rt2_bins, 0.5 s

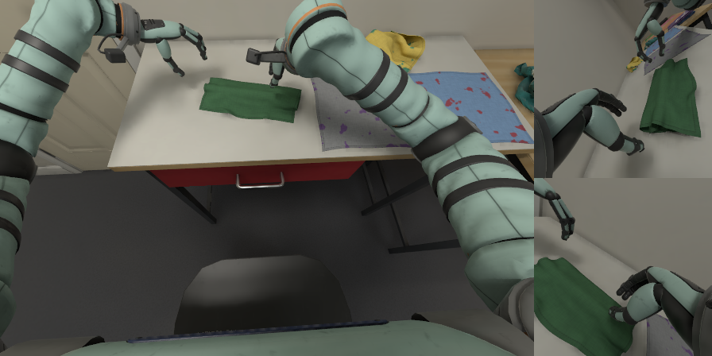R 579 -45 932, 15 24 -96, 98 -12 13, 22, tips 13 23 104, 17 57 105, 3 59 105. L 646 148 924, 7 -32 -95, -46 83 -31, 55, tips 13 -5 105, 18 -72 105, 3 -73 106. Base. Head -3 52. Camera 190 -4 1244, 41 -4 -91, -6 -100 1

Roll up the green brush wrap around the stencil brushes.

0 116 133 125 128 136 125 223 128 133 127 128 124 128 128 124 128 108 112 129 140 149 186 145 128 122 128 128 134 128 128 135 128 128 128 128 128 128
